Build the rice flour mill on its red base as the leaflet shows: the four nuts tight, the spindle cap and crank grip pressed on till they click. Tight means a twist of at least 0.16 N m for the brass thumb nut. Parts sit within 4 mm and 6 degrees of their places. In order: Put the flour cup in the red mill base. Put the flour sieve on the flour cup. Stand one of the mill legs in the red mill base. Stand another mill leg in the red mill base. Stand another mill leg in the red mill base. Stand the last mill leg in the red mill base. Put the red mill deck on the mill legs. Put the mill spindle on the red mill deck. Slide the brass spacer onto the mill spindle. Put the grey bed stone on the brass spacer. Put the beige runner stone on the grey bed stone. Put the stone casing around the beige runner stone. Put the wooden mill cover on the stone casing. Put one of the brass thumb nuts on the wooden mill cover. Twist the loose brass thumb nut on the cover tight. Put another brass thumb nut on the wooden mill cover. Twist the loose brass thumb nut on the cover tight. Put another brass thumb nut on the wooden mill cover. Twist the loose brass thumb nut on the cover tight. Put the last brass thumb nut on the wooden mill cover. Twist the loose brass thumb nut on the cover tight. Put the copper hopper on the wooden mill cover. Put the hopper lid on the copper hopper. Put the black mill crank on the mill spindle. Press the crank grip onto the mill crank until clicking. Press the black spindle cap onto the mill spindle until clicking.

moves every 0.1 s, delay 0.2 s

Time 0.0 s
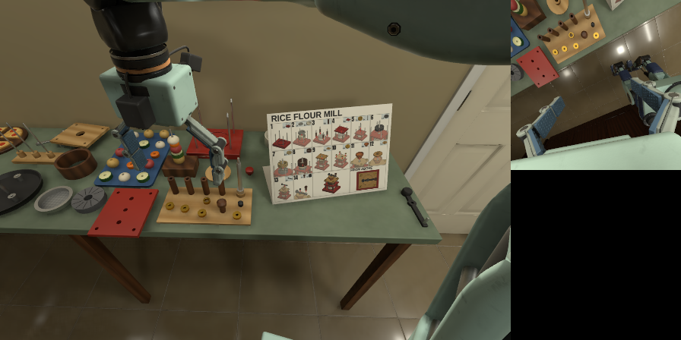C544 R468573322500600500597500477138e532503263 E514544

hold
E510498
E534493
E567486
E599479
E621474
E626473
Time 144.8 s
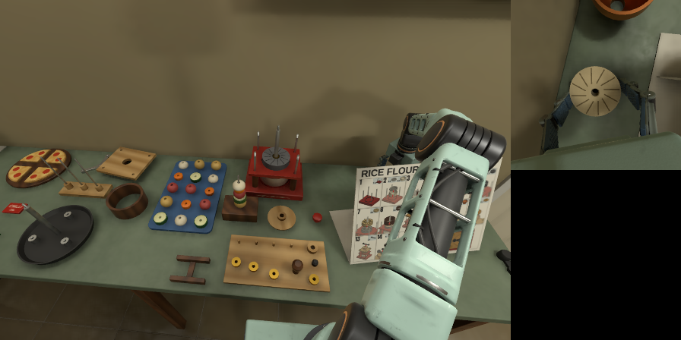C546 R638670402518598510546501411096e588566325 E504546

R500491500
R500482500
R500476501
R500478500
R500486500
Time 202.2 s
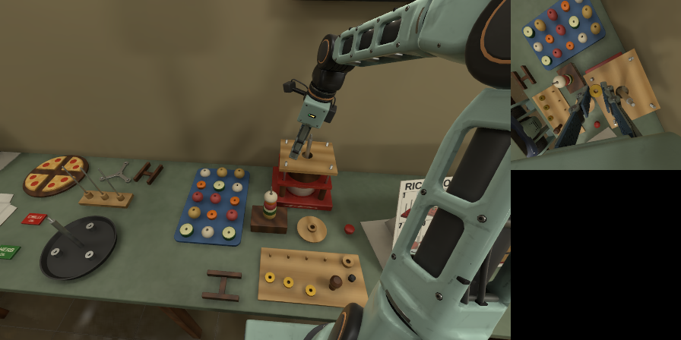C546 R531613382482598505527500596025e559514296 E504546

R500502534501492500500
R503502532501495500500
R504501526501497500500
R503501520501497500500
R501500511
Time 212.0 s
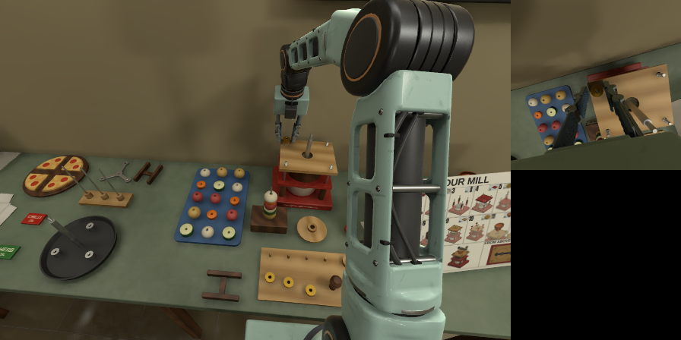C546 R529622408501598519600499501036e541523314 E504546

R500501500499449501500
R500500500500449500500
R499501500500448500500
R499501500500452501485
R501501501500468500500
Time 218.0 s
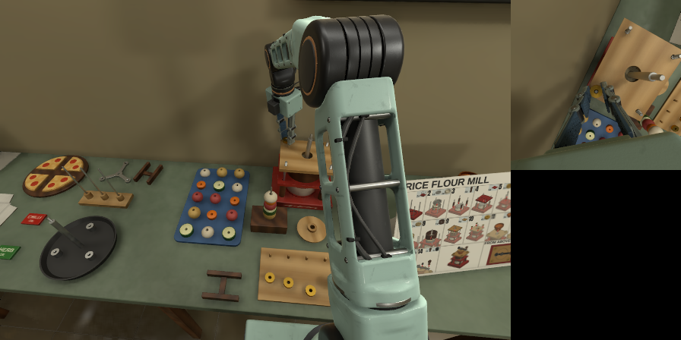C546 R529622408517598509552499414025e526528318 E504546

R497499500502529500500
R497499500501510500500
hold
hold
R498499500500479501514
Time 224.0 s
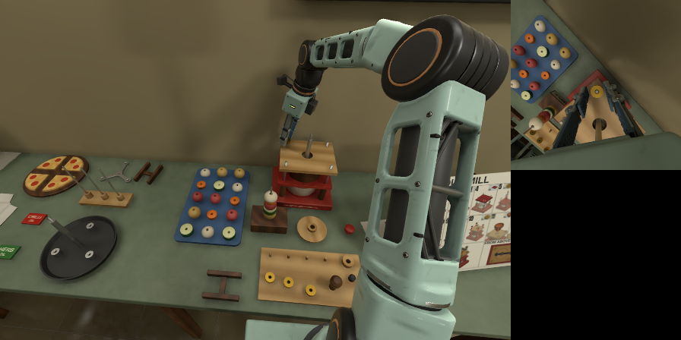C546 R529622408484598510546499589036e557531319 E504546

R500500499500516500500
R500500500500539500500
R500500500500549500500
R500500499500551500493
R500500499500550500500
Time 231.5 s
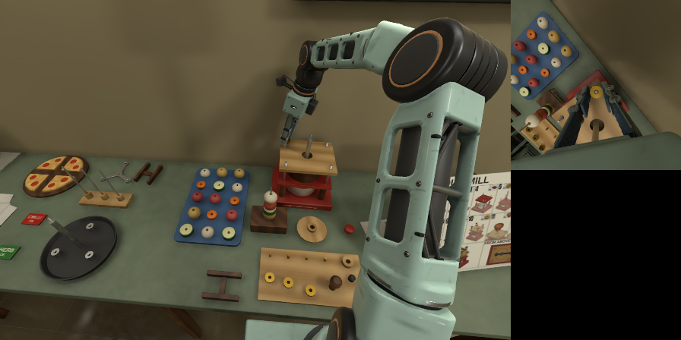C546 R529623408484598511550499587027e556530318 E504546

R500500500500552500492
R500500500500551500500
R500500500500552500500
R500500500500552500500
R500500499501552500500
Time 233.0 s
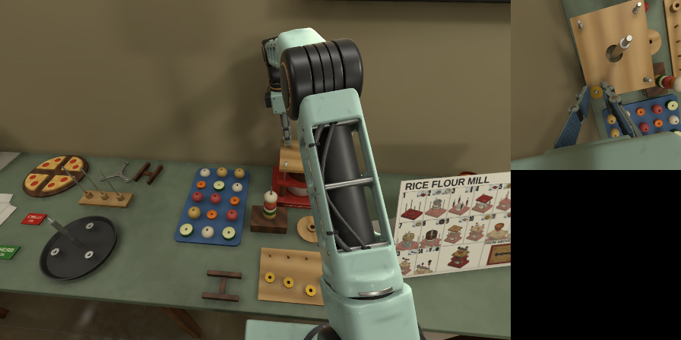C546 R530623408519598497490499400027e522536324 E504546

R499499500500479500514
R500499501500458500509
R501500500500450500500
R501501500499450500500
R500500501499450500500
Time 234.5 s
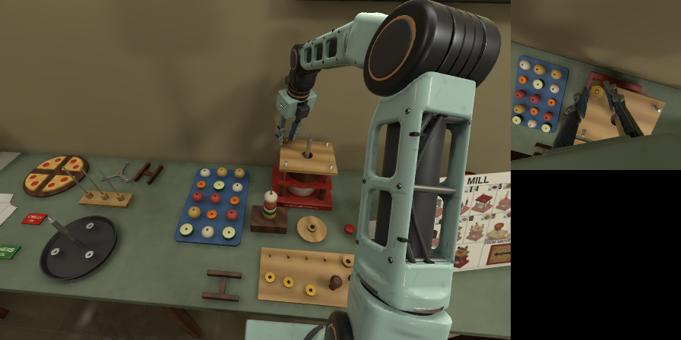C546 R529623408491598517585499552036e549525315 E504546

hold
R500500500500517500500e497495496
R500500500501541500500
R500500500501551500500
R500500500500553500500
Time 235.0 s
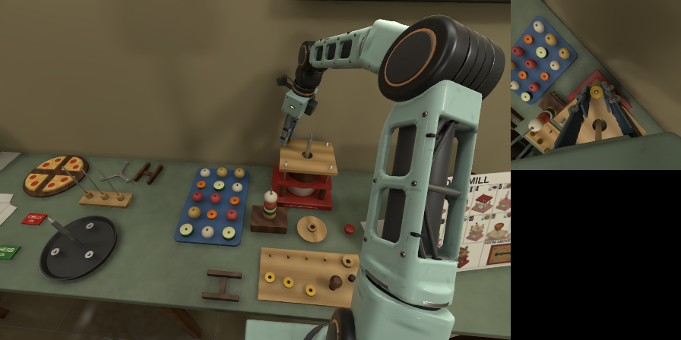C546 R529623408486598513562499579027e554529318 E504546

R500499500500553500500
R500499500500552500500
R500499500500552501500
R500499500501554501500
R500499499501553500500
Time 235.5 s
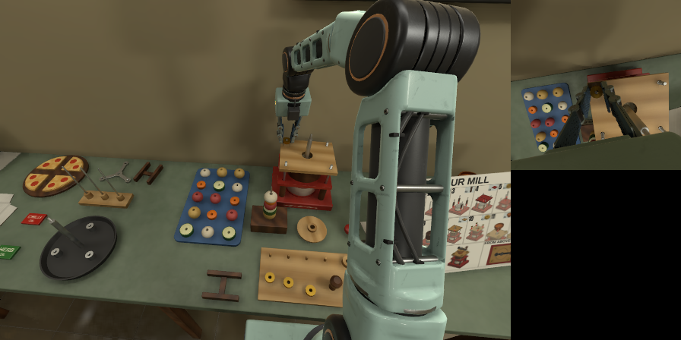C546 R529623408503598519600498493026e539524314 E504546

R500499500500549499500
R500500500500530500500
R500500500501511501500
R500500500
hold
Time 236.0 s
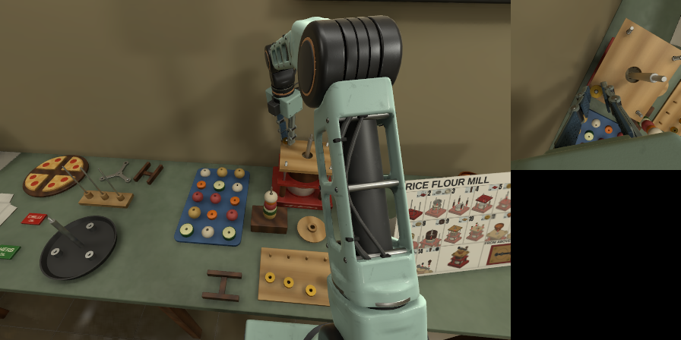C546 R530623408516598510559499419026e527528318 E504546

R500500500500503500500
R500500500500515500500
R500500500501526500500
R500500500501520500500
R500500500500508500500
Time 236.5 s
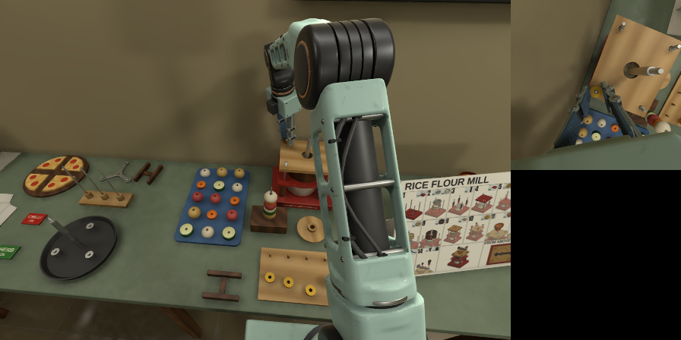C546 R529623408518598508546499411027e526529319 E504546

hold
hold
R500500500500515500500
R500500500500527500500
R500500500500520500500
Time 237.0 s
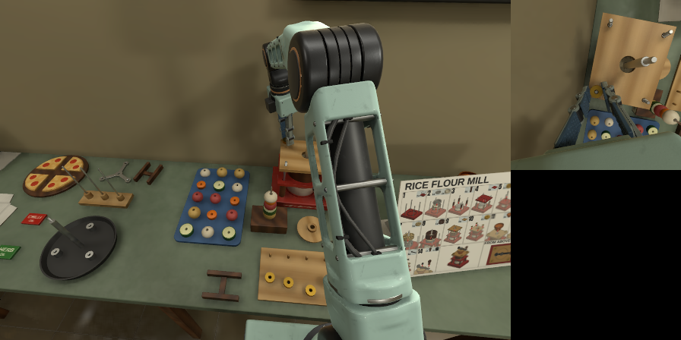C546 R529623408518598506532500405027e524530320 E504546

hold
R500500500501501500500
hold
hold
R500500500500500500517
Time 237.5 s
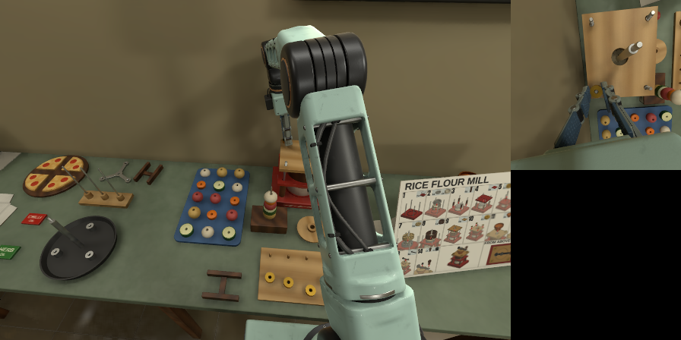C546 R529623408519598501509500400026e522534323 E504546

hold
hold
hold
hold
hold
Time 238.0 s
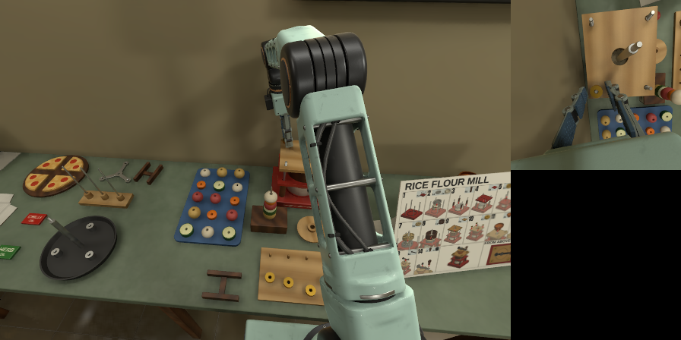C546 R529623408520598501509500400043e522534322 E504546

R500490500
R500481499
R500478491500500500505
R498480481499498500500
R494484476499491500500
R489489474498483500497e505476475
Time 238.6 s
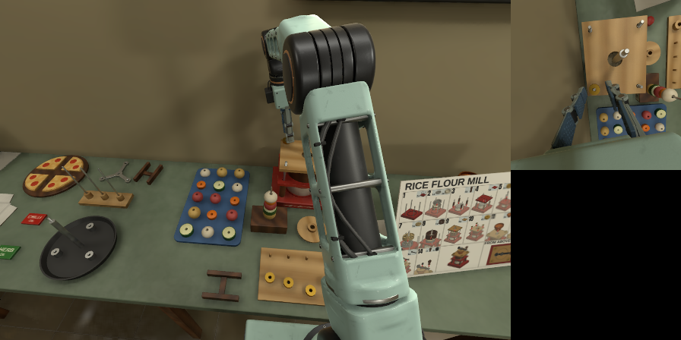C546 R529616405519598501509500400048e522531320 E504546

R485495474497475500500
R482499474496468500500
R480500472496465500500
R479500471495463500500
R479500471495463500500
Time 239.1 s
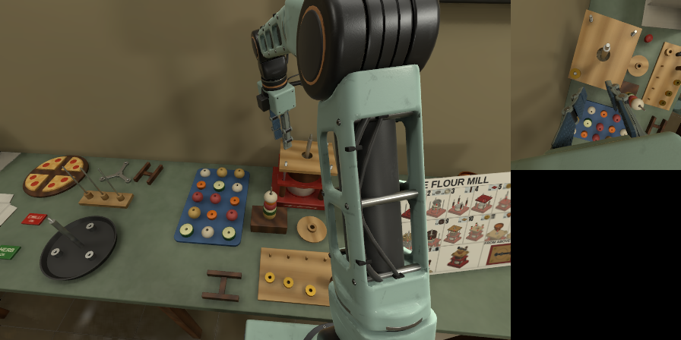C546 R522612391518598506551496414045e524518306 E504546

R479500472496463500500
R479499472496463500500
R478499471495463501500
R478500471495463501500
R478500472495463500500
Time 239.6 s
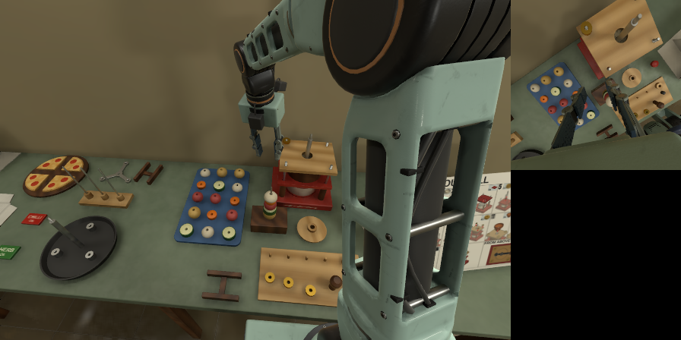C546 R510612375513599511595491469045e527510293 E504546

R479500472496464500500
R478500471496462500500
R480499472496463500500
R479500471495463500500
R479500471495463500500
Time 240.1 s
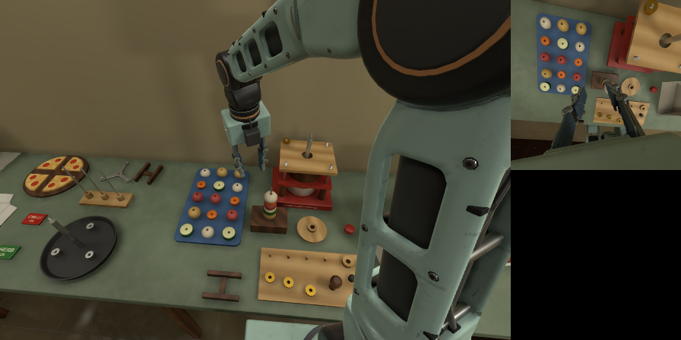C546 R498612359506599510591491539045e530506283 E504546

R479500472496463500500
R479500472496463500500
R479500471495464500500
R481500474496467500500
R484500478497471500500
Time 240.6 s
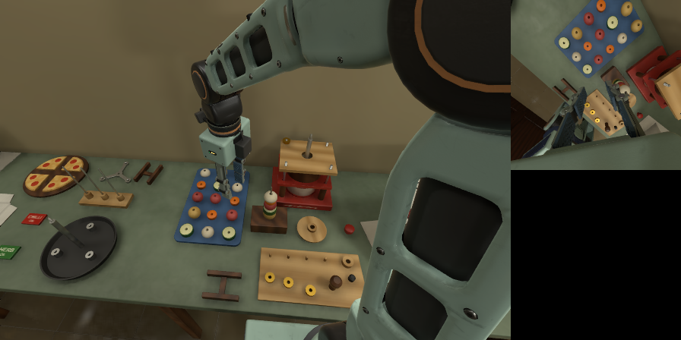C546 R487612344501600505543495590045e530504276 E504546

R488500483497478501500
R492500490498487501500
R496500496499493500500
hold
R500500500
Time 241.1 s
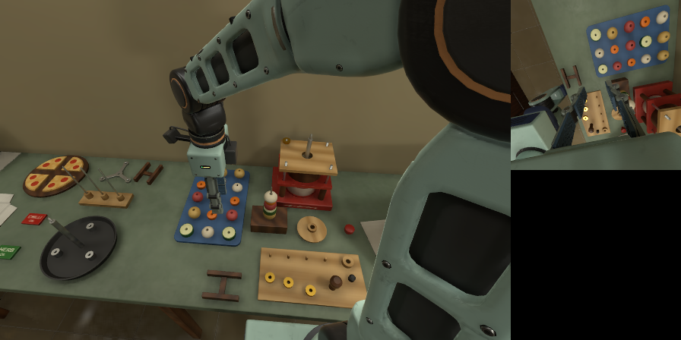C546 R480612334500600500503500600045e530503274 E504546

hold
hold
B500498500
B499494500
B499489500
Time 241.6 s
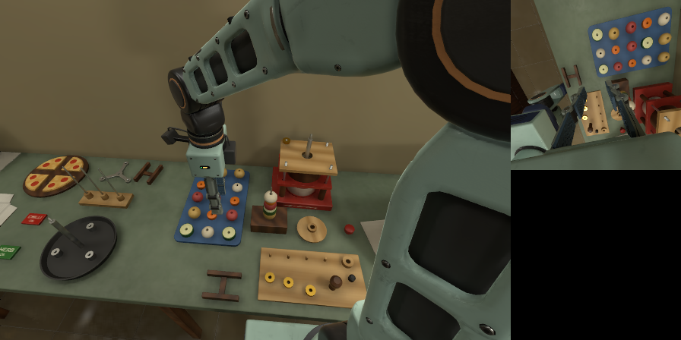C546 R480612334500600500502500600045e530503274 E504546

B499484500
B500479500
B500475500
B499472500
B499470500
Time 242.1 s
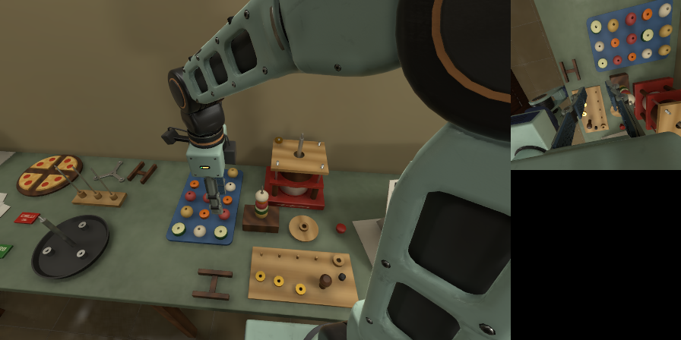C546 R480612334500600500502500600045e529503274 E504546

B499468500
B499466500
B498464500
B498463500
B499463500
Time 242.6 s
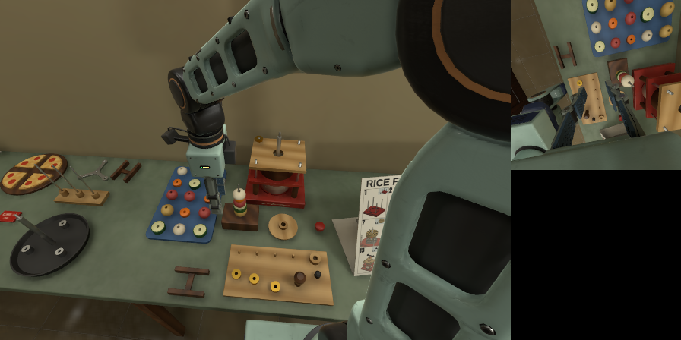C546 R480612334500600500502500600045e528503274 E504546

B499463500
B499465500
B499466500
B499469500
B499472500
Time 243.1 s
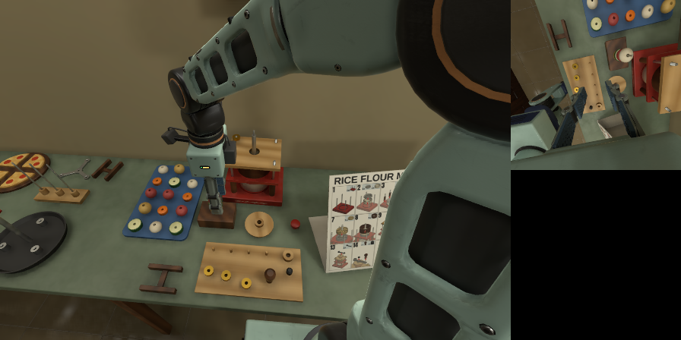C546 R480612334500600500502500600045e528503274 E504546

B499475500
B499479500
B499483499
B500488500
B500492500
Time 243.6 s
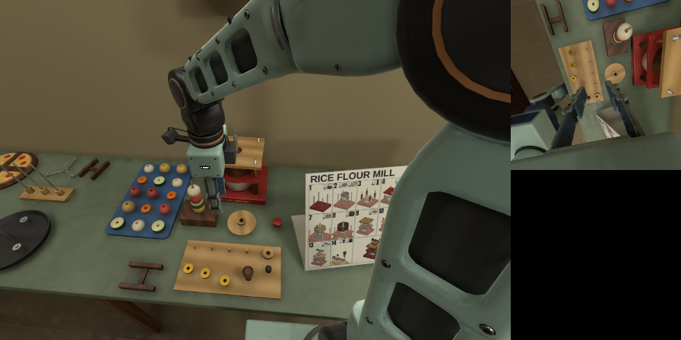C546 R480612334500600500502500600045e529503274 E504546

hold
hold
hold
hold
hold
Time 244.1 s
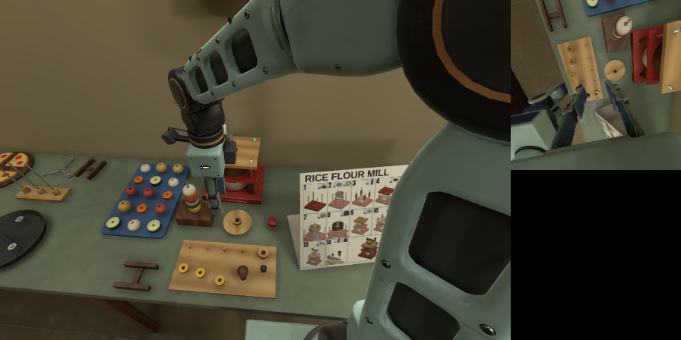C546 R480612334500600500502500600045e530503274 E504546

R497508496500499500500
R494517492500497500500
R490527487500496500500
R487536482500495500500
R485545477500493500500
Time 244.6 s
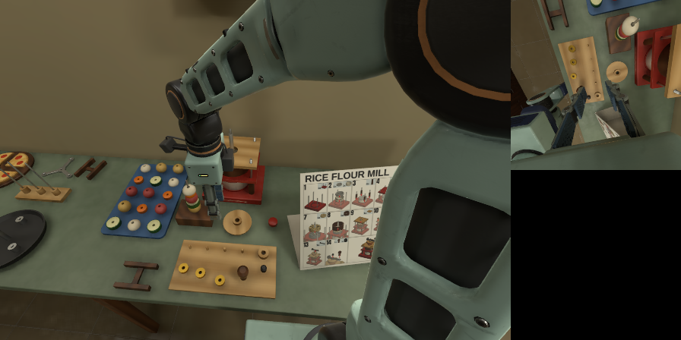C546 R478617332500600500499500600045e529504275 E504546

R483549476500492500500
R482551475500492500500
R482550475500492501500
R484545477500492501500
R487537481500494501500
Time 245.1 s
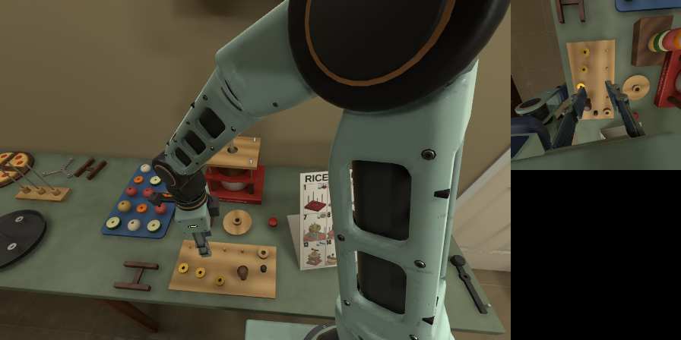C546 R469643320501600500485500599045e521509287 E504546

R491527486500496501500
R494518491501497500500
R497508496
R499502499
hold
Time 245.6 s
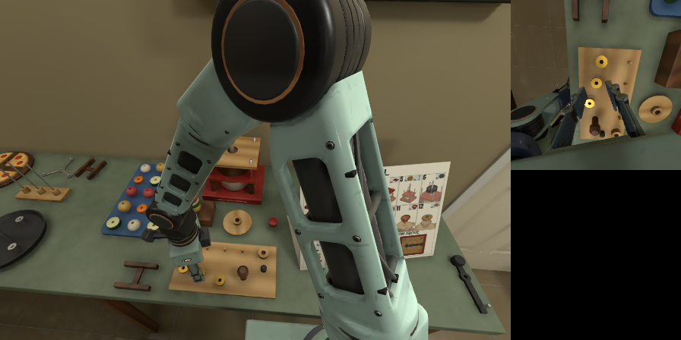C546 R463659312501600500476500597045e509516296 E504546

hold
R499503501500506500500
R499507501500513500500
R499511501500517500500
R499513501500517499500
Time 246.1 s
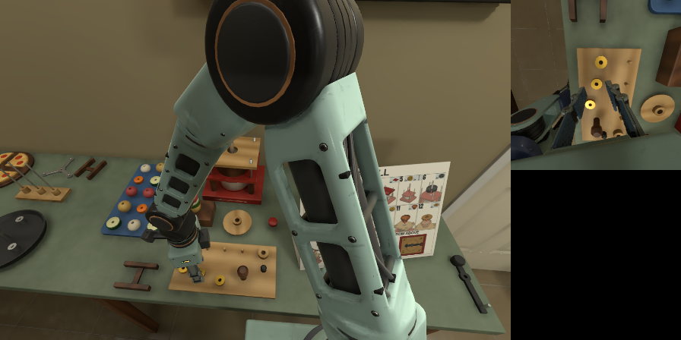C546 R463660312500600500483500599045e507516296 E504546

R499516501500511499500
R499516500
R501510500
R501503500
hold
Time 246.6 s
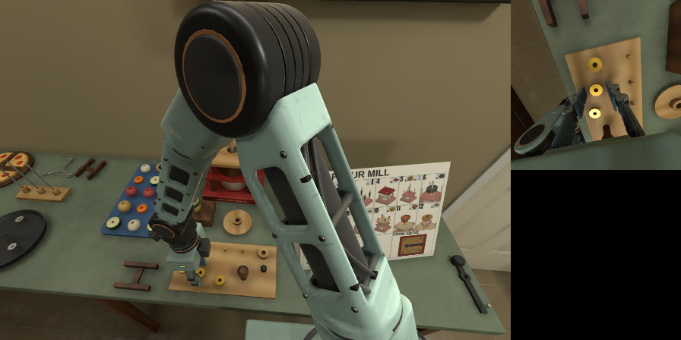C546 R462668312501600500503500600045e501521297 E504546

R500500500500500500469
hold
hold
hold
hold
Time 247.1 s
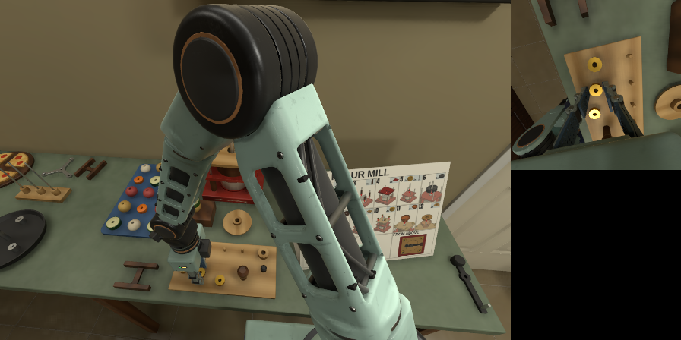C546 R462668312501600500503500600027e500521298 E504546

hold
R500498500
R500490500
R500483500
R500481500
R500482500
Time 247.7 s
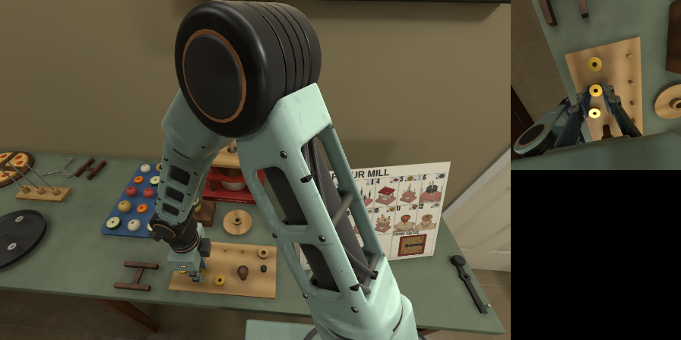C546 R463666312501600500503500600025e502520297 E504546

R500489500
hold
hold
hold
hold
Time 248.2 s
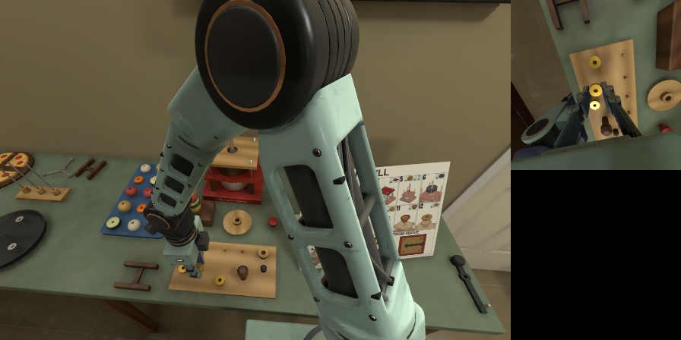C546 R462659312501600500503500600025e506516294 E504546

R504495508500494501500
R508488518500486501500
R515480530500478500500
R519475540500471500500
R522471548500465500500
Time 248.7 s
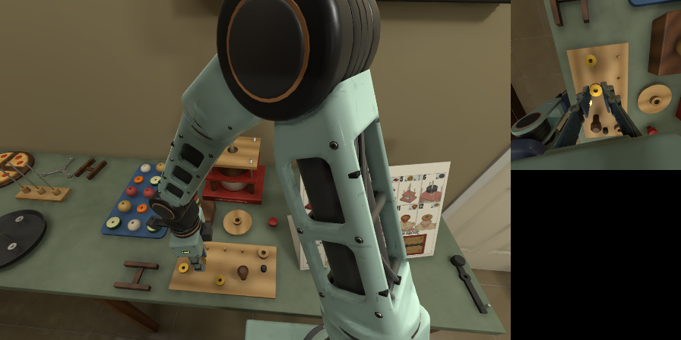C546 R465656317501600500488500599025e510515295 E504546

R525469550500462500500
R525467552500461500500
R526467553500460500500
R526468553500460500500
R525469553500461500500
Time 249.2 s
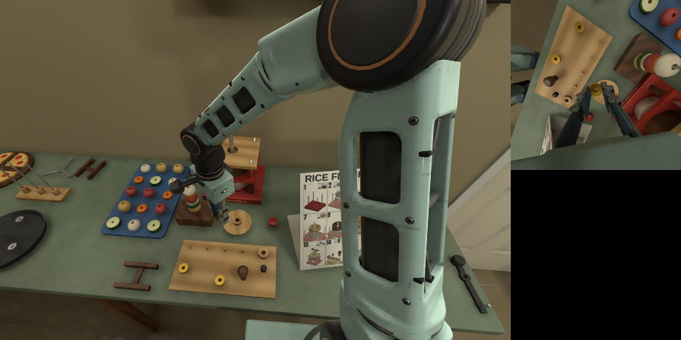C546 R478638344500600500428500570025e528514300 E504546

R524469551500461500500
R524469551500461500500
R523471548500464500500
R520475543501469500500
R514481531501476500500
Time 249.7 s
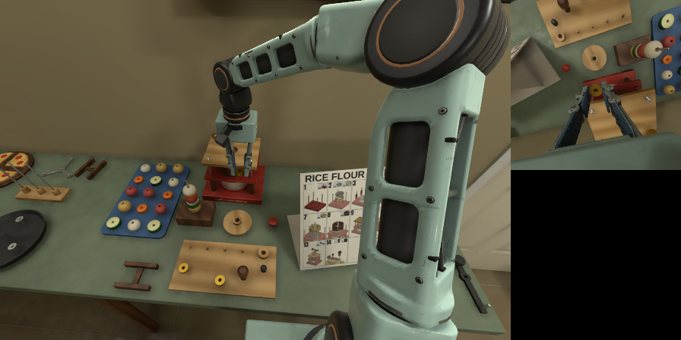C546 R492621372500600499400500503025e543519308 E504546

R509489519501485499500
R504495510501492499500
hold
hold
hold
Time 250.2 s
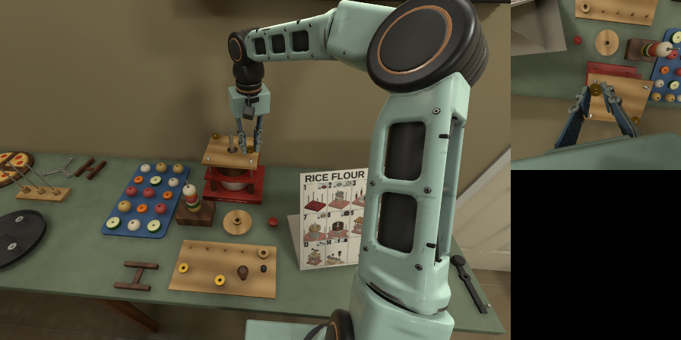C546 R498613384500600500404500471025e547524314 E504546

hold
hold
R501506499
R501513498
R501515499
R501512500
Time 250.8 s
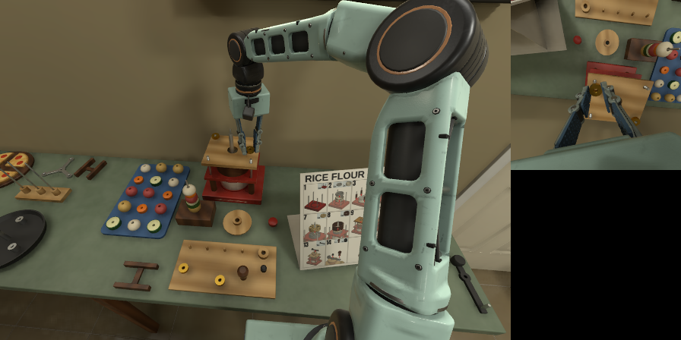C546 R498614384500600500404500471025e547524315 E504546

R500510500
R500510500
R500510499
R500508500500503500500
R500504500500523500500
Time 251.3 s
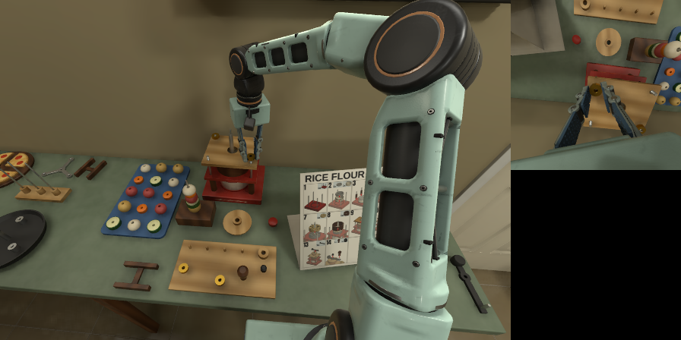C546 R499621384500600500404500472025e548526316 E504546

R500501500500544500500
R500501500500553500500
R500501500500554500500
R500501500500555500500
R500501500501555500500
